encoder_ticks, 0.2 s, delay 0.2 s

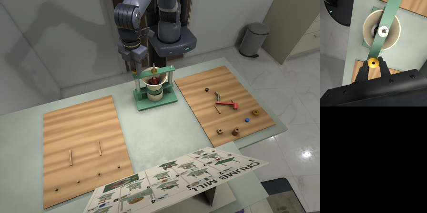R joints 39 40 54 0 85 -161, 484 -347 1065, 0 0 -100, 85 53 0, 29. Torso joints 495. Base. Camera 1036 -458 1582, -53 22 -82, 37 93 0
2495,2509,2664,2048,3016,211,29,495,0,0,2048

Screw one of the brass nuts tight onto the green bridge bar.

2496,2508,2669,2048,3011,211,0,495,0,0,2048
